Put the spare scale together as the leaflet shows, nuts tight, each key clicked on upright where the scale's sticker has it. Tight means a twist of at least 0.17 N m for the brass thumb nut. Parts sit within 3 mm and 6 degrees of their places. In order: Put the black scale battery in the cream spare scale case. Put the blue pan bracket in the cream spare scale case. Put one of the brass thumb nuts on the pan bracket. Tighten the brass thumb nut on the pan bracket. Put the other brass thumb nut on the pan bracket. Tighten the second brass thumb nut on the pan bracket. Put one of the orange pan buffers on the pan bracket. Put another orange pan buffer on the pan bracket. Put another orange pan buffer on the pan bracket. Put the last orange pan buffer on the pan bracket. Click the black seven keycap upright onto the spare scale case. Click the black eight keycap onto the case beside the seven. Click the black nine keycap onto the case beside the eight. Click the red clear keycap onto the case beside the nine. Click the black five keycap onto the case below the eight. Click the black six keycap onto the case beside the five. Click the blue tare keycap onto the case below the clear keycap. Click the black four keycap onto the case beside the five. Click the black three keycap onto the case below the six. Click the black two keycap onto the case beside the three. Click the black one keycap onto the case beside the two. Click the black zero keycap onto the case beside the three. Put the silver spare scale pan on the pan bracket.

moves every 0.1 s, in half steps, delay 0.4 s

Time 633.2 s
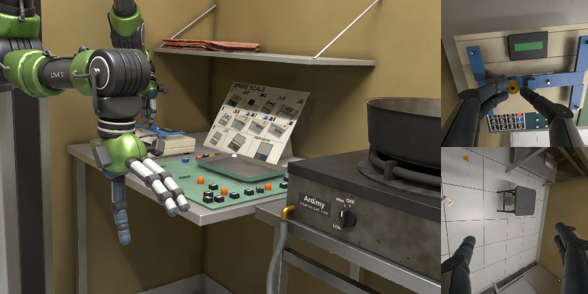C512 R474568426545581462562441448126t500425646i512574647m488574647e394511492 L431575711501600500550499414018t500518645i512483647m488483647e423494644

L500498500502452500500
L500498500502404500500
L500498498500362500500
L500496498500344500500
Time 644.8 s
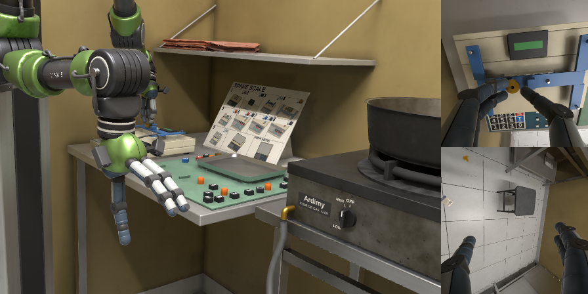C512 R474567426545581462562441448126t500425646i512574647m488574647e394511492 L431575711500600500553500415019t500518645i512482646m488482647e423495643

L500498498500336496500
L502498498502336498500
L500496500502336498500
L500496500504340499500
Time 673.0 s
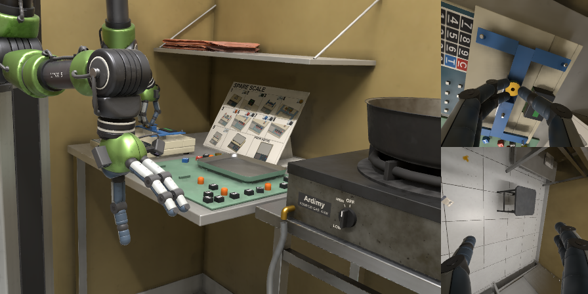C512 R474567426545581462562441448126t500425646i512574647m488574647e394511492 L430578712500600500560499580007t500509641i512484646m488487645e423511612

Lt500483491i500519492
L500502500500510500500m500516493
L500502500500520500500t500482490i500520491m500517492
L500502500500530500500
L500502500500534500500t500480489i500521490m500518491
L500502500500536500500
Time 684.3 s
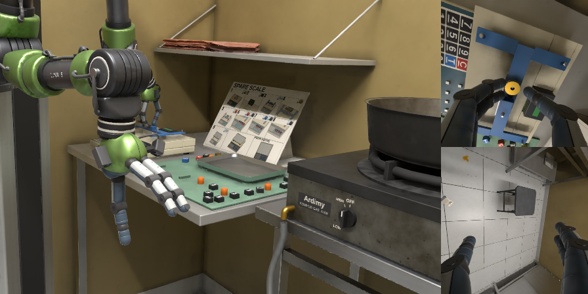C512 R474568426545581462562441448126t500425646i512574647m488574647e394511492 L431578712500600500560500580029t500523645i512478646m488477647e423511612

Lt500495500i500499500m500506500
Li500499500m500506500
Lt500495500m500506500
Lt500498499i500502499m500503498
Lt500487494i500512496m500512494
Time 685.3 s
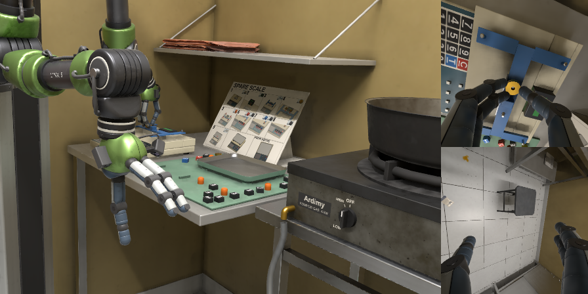C512 R474568426545581462562441448126t500425646i512574647m488574647e394511492 L431578712500600500560500580014t500514644i512482646m488486646e423511612

Lt500484492i500516494m500518492
Lt500483491
Lt500482490i500517493m500519491
hold
L500504500500502500500t500481489i500518492m500520490
L500504500500512500500
L500504500500522500500t500479488i500519491m500521489
L500504500500530500500
L500504500500534500500
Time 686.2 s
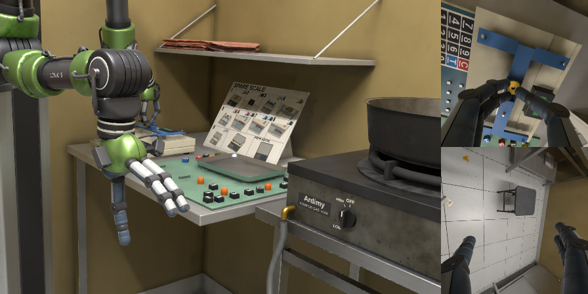C512 R474568426545581462562441448126t500425646i512574647m488574647e394511492 L431578712500600500560500580006t500509642i512485645m488488646e423511612

L500502502500536500500
L500502502500534500500
L500502502500528500500
L500502502500522500500
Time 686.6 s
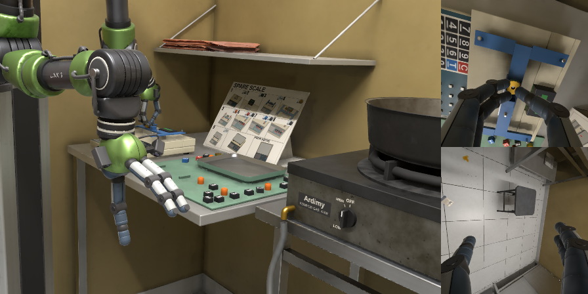C512 R474568426545581462562441448126t500425646i512574647m488574647e394511492 L431578712500600500568500573006t500509642i512484645m488489646e423510614

L500502502500518500500
L500502502502516500500
L500504502502514500500
L500504502502514500500
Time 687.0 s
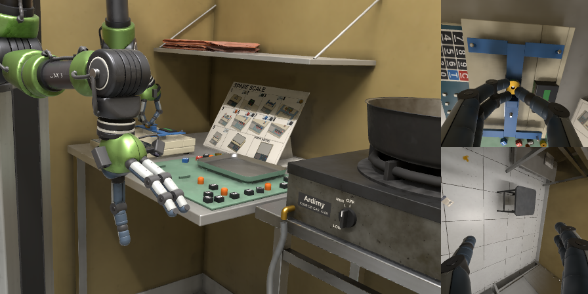C512 R474568426545581462562441448126t500425646i512574647m488574647e394511492 L431578712500600500579500561006t500509642i512484645m488489646e422510616

L500504502500514500500
L500504502500514500500
L500504502500514500500
L500504502500514500500
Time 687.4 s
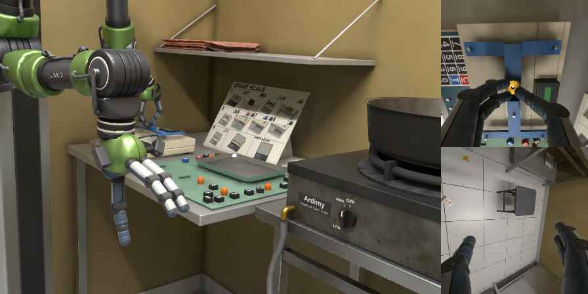C512 R474568426545581462562441448126t500425646i512574647m488574647e394511492 L431578712500600500583500555006t500509642i512484645m488489646e422509617

L500504502500514500500
L500504502500516500500
L500504502500516500500
L500504502500516500500
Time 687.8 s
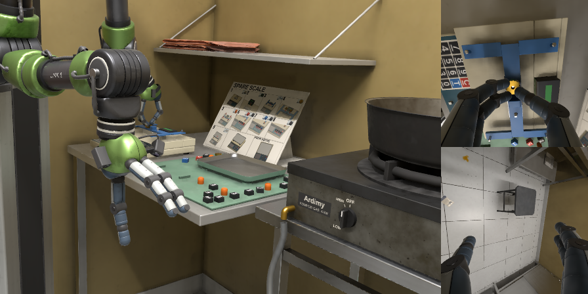C512 R474568426545581462562441448126t500425646i512574647m488574647e394511492 L431578712500600500587500550006t500509642i512484645m488489646e422509618

L500500500500500500500
hold
hold
hold
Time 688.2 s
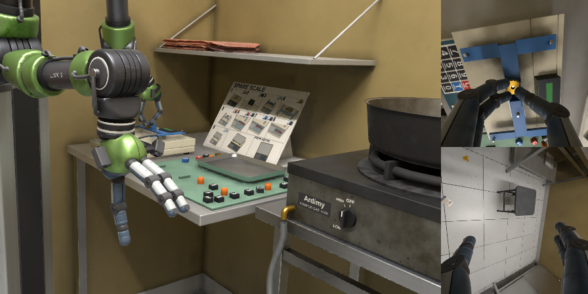C512 R474568426545581462562441448126t500425646i512574647m488574647e394511492 L431578712500600500590500544006t500509642i512484645m488489646e421508619

hold
L500500500500510500500
L500500500500520500500
L500500500500530500500
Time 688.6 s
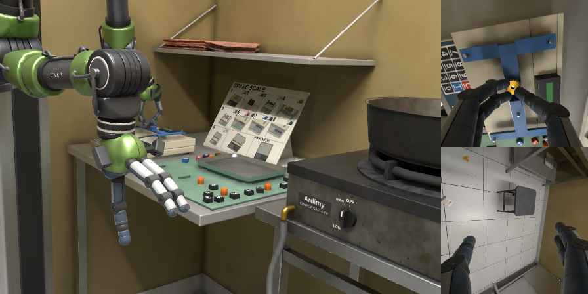C512 R474568426545581462562441448126t500425646i512574647m488574647e394511492 L431578712500600500589500545006t500509642i512484645m488489646e422509619

L500500500500534500500
L500500500500526500500
hold
hold
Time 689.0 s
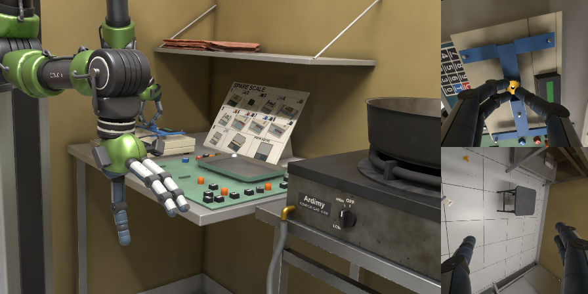C512 R474568426545581462562441448126t500425646i512574647m488574647e394511492 L431578712500600500592500539006t500509642i512484645m488489646e421508620

L500500500500506500500
hold
hold
L500500502500504500500i500521491
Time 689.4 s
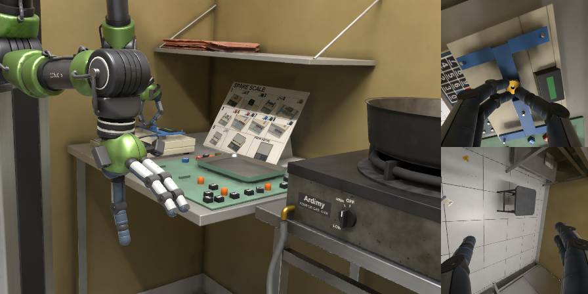C512 R474568426545581462562441448126t500425646i512574647m488574647e394511492 L431578712500600500596500530006t500509642i512483645m488489646e421507621

L498496502500506500500t500486493i500516494m500514493
L500480502t500504501i500502499m500498499
L506462499500508500500t500516504i500492501m500487501
L530456490500512500500t500519504i500490501m500484501
L558464473500518500500
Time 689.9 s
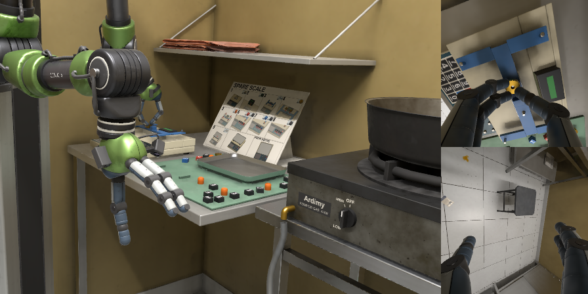C512 R474568426545581462562441448126t500425646i512574647m488574647e394511492 L431578712500600500596500528006t500509642i512483645m488489646e421507622

L595482453500526500500t500506500m500494500
L624494441500532500500t500501500i500499500
L646504432500538500500
L657512425500542500500
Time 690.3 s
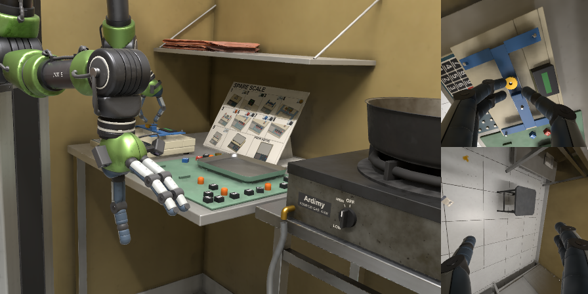C512 R474567426545581462562441448126t500425646i512574647m488574647e394511492 L434573711500600500597500523033t500526646i512476646m488476647e422508621

L661520421500544500500
L661528419500544498500
L661538421500542498500
L660544427500542498500
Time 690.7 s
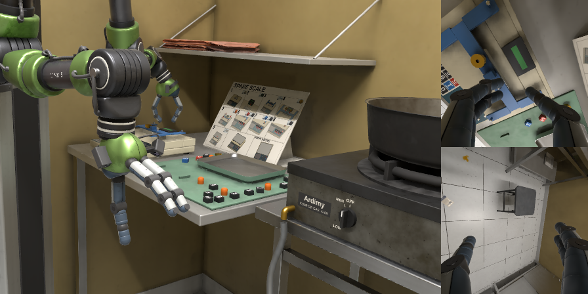C512 R474568426545581462562441448126t500425646i512574647m488574647e394511492 L455573702499600500600501504036t500527646i512474646m488474646e428510615

L645550434498538498500
L626548443498534498500
L594544455498526498500
L568536468500518498500
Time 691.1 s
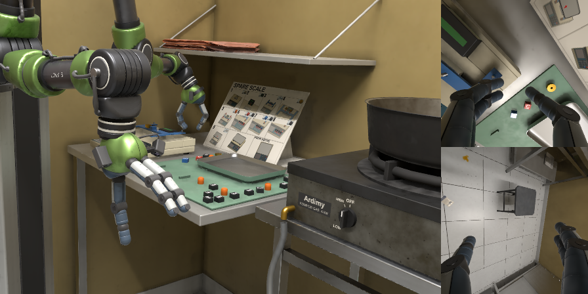C512 R474568426545581462562441448126t500425646i512574647m488574647e394511492 L477577691499600500599501484035t500527646i512474646m488474646e432510612

L541530481500510498500
L524522489500506498500
L513516494
L506512497
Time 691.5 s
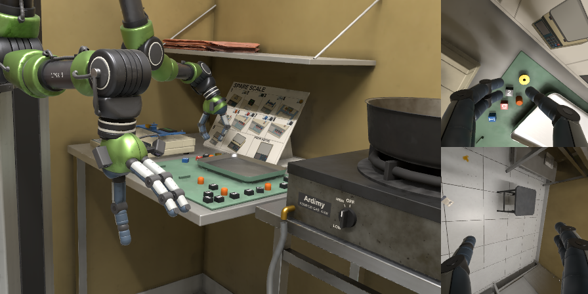C512 R474568426545581462562441448126t500425646i512574647m488574647e394511492 L496585683499600499594501467035t500527646i512474646m488474646e439509615

L502508498
L500506500
hold
hold
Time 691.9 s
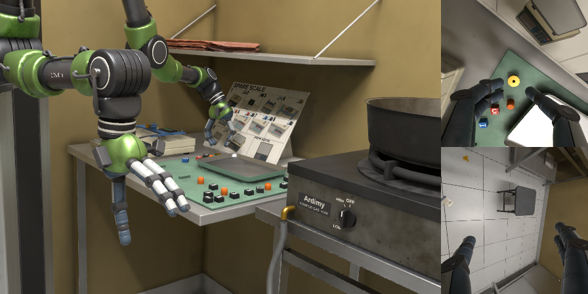C512 R474568426545581462562441448126t500425646i512574647m488574647e394511492 L501589681500600499593500464035t500527646i512474646m488474646e443507617

hold
L494518501
L494536501500498498500
L494544499
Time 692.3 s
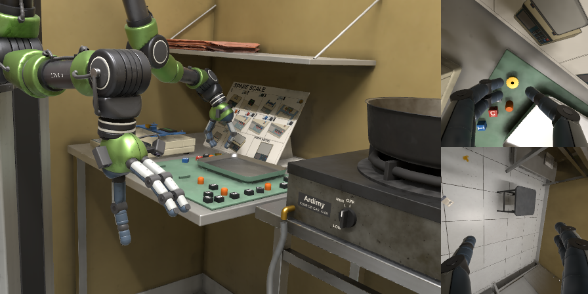C512 R474568426545581462562441448126t500425646i512574647m488574647e394511492 L501590682500600499593500464035t500527646i512474646m488474646e443507617

L496538498
L499526496
L498516498
L500510498
L500506500t500495500i500504500m500504500
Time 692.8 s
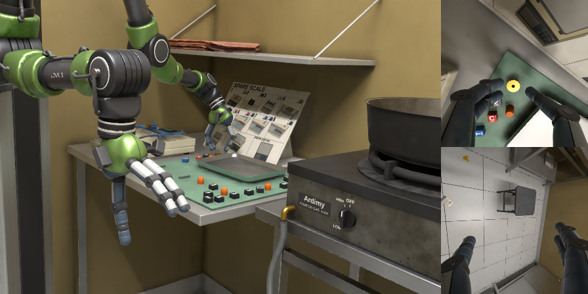C512 R474568426545581462562441448126t500425646i512574647m488574647e394511492 L501595682500600499593499464035t500527646i512474646m488474646e444506619

Lt500488500i500511500m500512500
Li500511500
Lt500497499i500501500m500501500
Lt500495498i500503499m500503499
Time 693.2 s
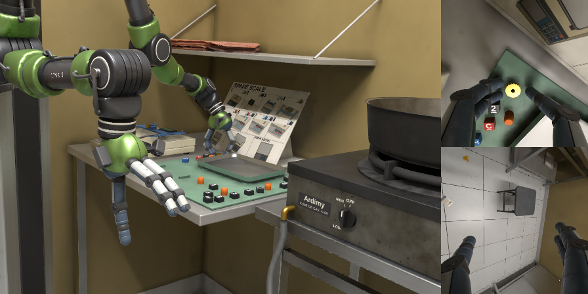C512 R474568426545581462562441448126t500425646i512574647m488574647e394511492 L501598682501600499593499464035t500527646i512474646m488474646e444506620

Lt500491496i500505498m500506497
L496494498t500490496i500507497m500508497
L496472498i500507498m500509497
L492448499500496500500
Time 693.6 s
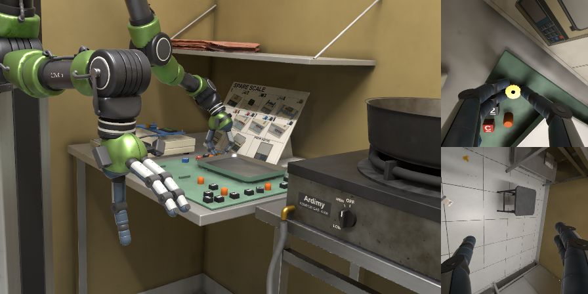C512 R474568426545581462562441448126t500425646i512574647m488574647e394511492 L501598682501600500593499464018t500518646i512483646m488482647e445505621

L473432503500482500500t500496499i500503499m500506498
L446428509500466500500
L405430520500442500500t500495499m500507498
L371430534500420500500t500493498i500504499
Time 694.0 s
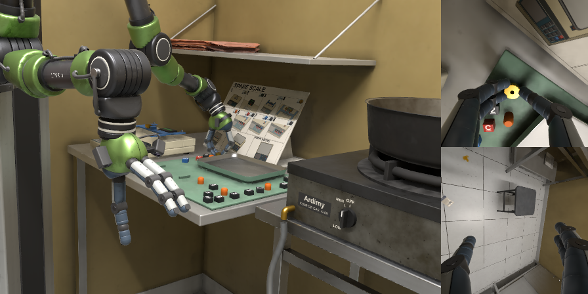C512 R474568426545581462562441448126t500425646i512574647m488574647e394511492 L501598682501600499593499464015t500515644i512484645m488482646e444506620

L343430543500404502500t500492497i500505499m500508498
L331430547500396502500t500491497
L326436551502392502500i500506498m500509497
L328444553502390500500
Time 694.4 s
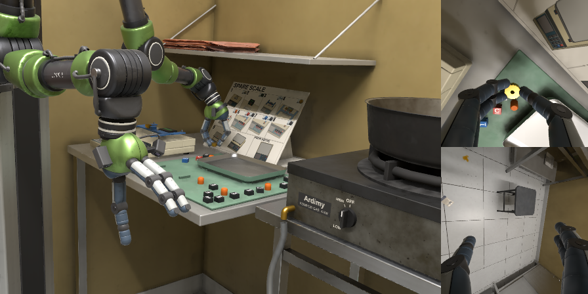C512 R474568426545581462562441448126t500425646i512574647m488574647e394511492 L495587683501600500598499478015t500516645i512484646m488482646e438509613

L339456550502396500500i500507498
L353468544502406500500
L383486532500428502500
L417502522500448502500
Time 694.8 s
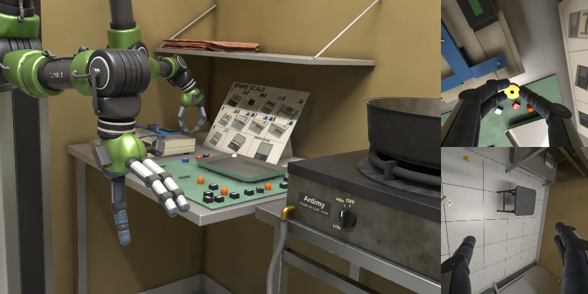C512 R474568426545581462562441448126t500425646i512574647m488574647e394511492 L470577690501600499596500530014t500515645i512484646m488482646e429513603

L450516514500468502500
L475522507t500493498i500505498m500508498
L491520505t500495498i500504498m500506498
L498516502
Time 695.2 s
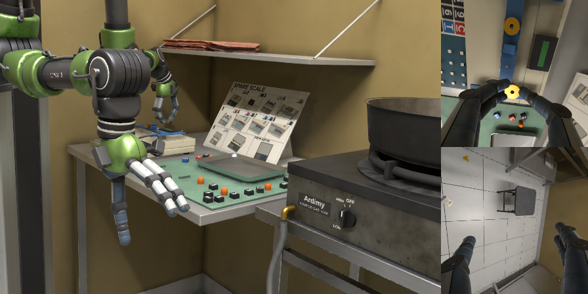C512 R474568426545581462562441448126t500425646i512574647m488574647e394511492 L447571697501600500568499573014t500515645i512485646m488482646e425514598

L500510500
L500506500
hold
hold
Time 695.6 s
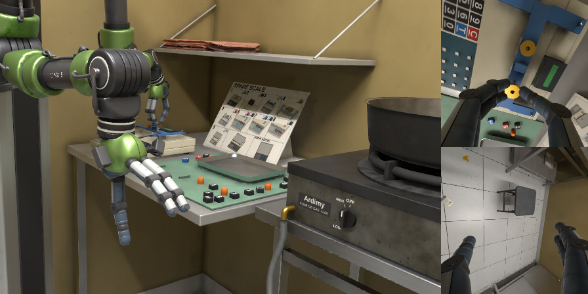C512 R474568426545581462562441448126t500425646i512574647m488574647e394511492 L441574699501600500558500582015t500515645i512485646m488483646e425514599

hold
hold
L498502500
L498506502
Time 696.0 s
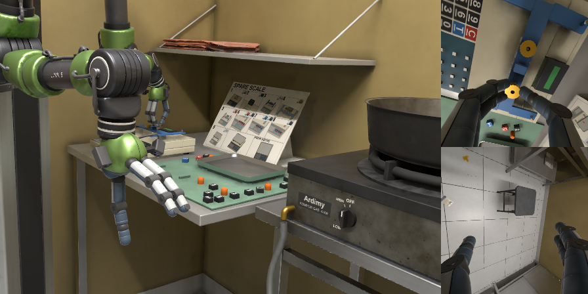C512 R474568426545581462562441448126t500425646i512574647m488574647e394511492 L441576699500600500558500582015t500516645i512485646m488483646e425514599

L496510503
L496510503
L496512503502498500500
L496512501
hold
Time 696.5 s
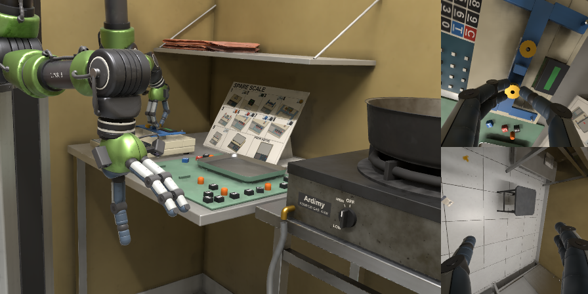C512 R474568426545581462562441448126t500425646i512574647m488574647e394511492 L441577700500600500558500582015t500516645i512485646m488483646e425514599

L498506498500500500500
L500498500t500493498i500505499m500507498
Lt500492497
L498494502
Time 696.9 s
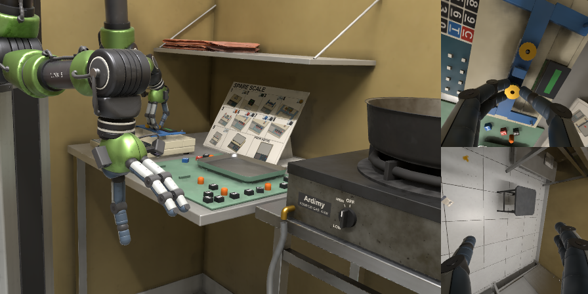C512 R474568426545581462562441448126t500425646i512574647m488574647e394511492 L441578700500600501557499582015t500515645i512485646m488483646e425514600

hold
Lm500508497
hold
L498496500500506500500t500491497i500506498m500509497
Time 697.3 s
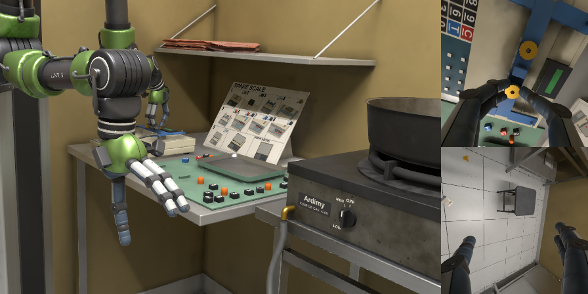C512 R474568426545581462562441448126t500425646i512574647m488574647e394511492 L441579700500600500557500582015t500515645i512485646m488482646e425514600

L498496500500530500500
L498496500500556500500
L498498500500578500500
L498498500502588498500
L500498500500594498500
L500496500500594498500
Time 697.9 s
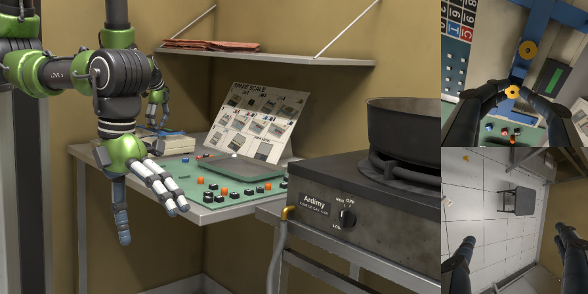C512 R474568426545581462562441448126t500425646i512574647m488574647e394511492 L441579700500600500563500578014t500515645i512485646m488483646e425513601

L500496500500594498500
L500498500500594498500
L500498500500594498500
L500498500500594500500
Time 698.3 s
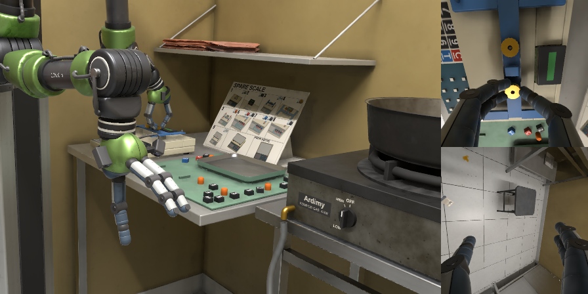C512 R474568426545581462562441448126t500425646i512574647m488574647e394511492 L441579700500600500590500543014t500515645i512486646m488483646e424512607

L500498500500594500500
L502498500498596500500
L502498500498596500500
L502498500498588498500
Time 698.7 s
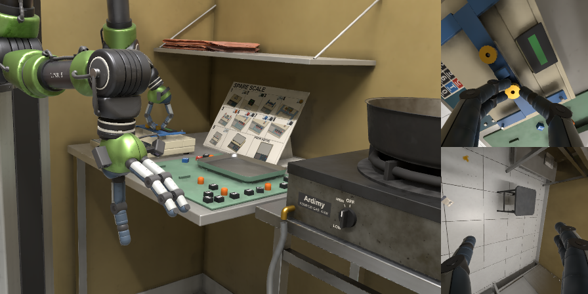C512 R474568426545581462562441448126t500425646i512574647m488574647e394511492 L442579700500600500600500501014t500515645i512486645m488483646e424510614

L502496500498564498500
hold
hold
L502498502500506500500
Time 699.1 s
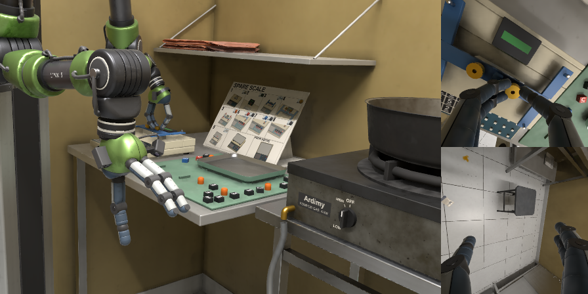C512 R474568426545581462562441448126t500425646i512574647m488574647e394511492 L442579699500600500585500448014t500516645i512486645m488483646e425506624

hold
hold
L500498498500500500500
hold
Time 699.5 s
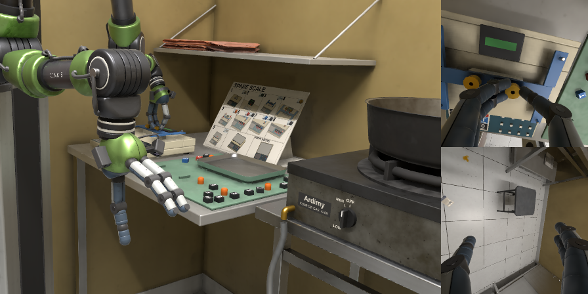C512 R474568426545581462562441448126t500425646i512574647m488574647e394511492 L442579699500600499572499431014t500516645i512486645m488483646e426505627

hold
hold
hold
L500498498
hold
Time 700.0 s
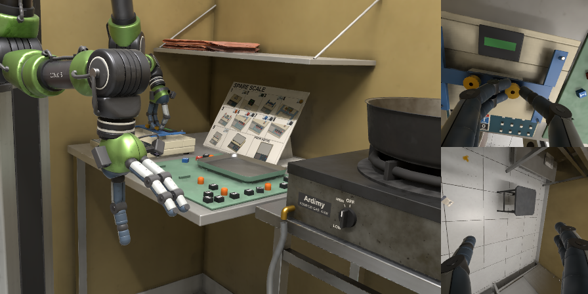C512 R474568426545581462562441448126t500425646i512574647m488574647e394511492 L442579699500600499572499431014t500515645i512486645m488483646e426505627

hold
Lt500491497i500504499m500507498
Lt500496498i500502499m500503499
Lt500501500i500499500m500499500
Lt500502500i500498500m500498500
Lt500503500i500497500m500497500
Lt500504500i500496500m500497500
Lm500497500
Lm500496500
Li500498500
L496490500i500498500m500496500
L492478499502500500500t500499500i500498501m500496501
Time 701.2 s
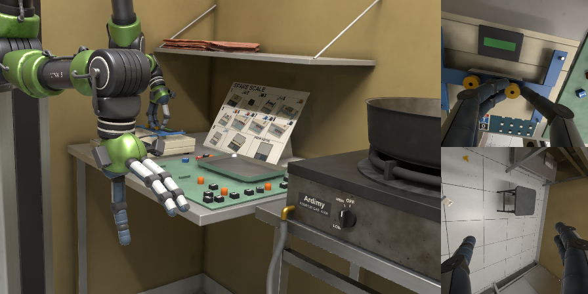C512 R474568426545581462562441448126t500425646i512574647m488574647e394511492 L442579699500600499572499431021t500519645i512482646m488480646e426505627

L492474501502470500500i500499501m500500501
L494480499502426500500t500495499i500503500m500504500
L496490500500386500500t500492497i500507498m500508498
L498494500500362500500t500499500i500502500m500504500
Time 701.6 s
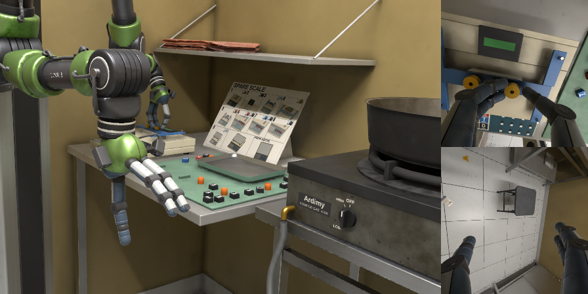C512 R474568426545581462562441448126t500425646i512574647m488574647e394511492 L442577699500600499572499431025t500521645i512480646m488477646e426505627

L500496500500354498500t500500501m500501500
L500496500500350498500t500504502m500498501
L500496500502348498500t500500501i500500501m500501500
L500498500502348498500t500502501i500500501m500501501
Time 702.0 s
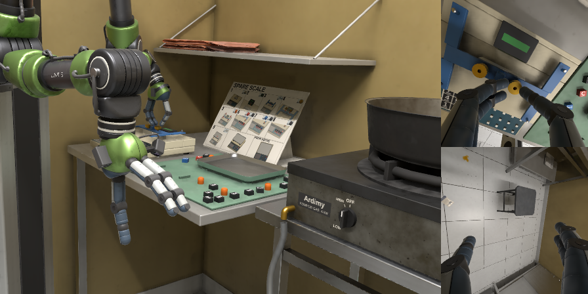C512 R474567426545581462562441448126t500425646i512574647m488574647e394511492 L441575700499600500596501471015t500515643i512484645m488482645e424509619

L500498500504352499500t500501500
L500498502504356500500
L502500502504382500500t500499500i500501500m500501500
L502504502504424500500t500495499i500504499m500503499
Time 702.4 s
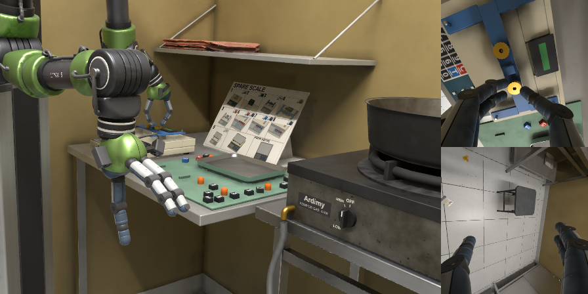C512 R474568426545581462562441448126t500425646i512574647m488574647e394511492 L441575700499600498592501539018t500517645i512483646m488482646e424512609

L502508502504484499500t500497500i500503500m500504500
L500508500502546500500t500498499i500503499m500503499
L498506498502594500500t500495498i500506498m500506498
L498502498500630500500t500500501i500501500m500501500
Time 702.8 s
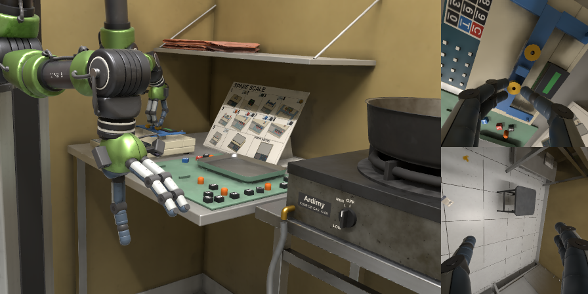C512 R474568426545581462562441448126t500425646i512574647m488574647e394511492 L441575700500600499539501592017t500517645i512484647m488483647e425514599

L498500500502650498500t500501500
L500500500500660498500t500497499i500501500m500501500
L500500498500664496500t500493498i500505499m500504499
L500500498500666496500t500493498i500505498m500505499
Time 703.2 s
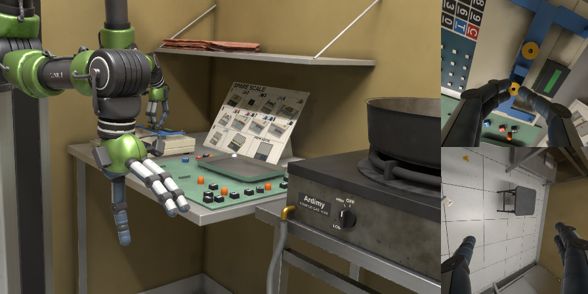C512 R474568426545581462562441448126t500425646i512574647m488574647e394511492 L441576699499600499567501574009t500514644i512488646m488487645e425513601

L498498498499656496500
L498494498498614498500t500498499i500500499m500502499
L500490498496556498500t500503501i500495501m500497500
L500488500498476498500t500506501i500492501m500495500
